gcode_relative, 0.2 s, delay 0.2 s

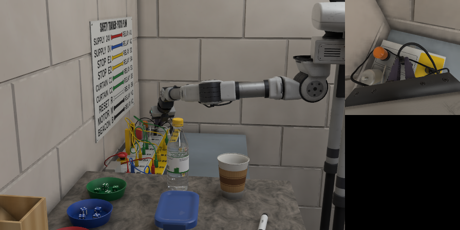R 908 -311 78, 36 -50 -79, -81 -59 0, 12. Base. Camera 363 1634 641, 23 -94 -25, -97 -24 0

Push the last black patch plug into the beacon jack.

G91 G1 X0.0 Y0.0 Z0.0 A0.0 B0.0 C0.0 S0.0
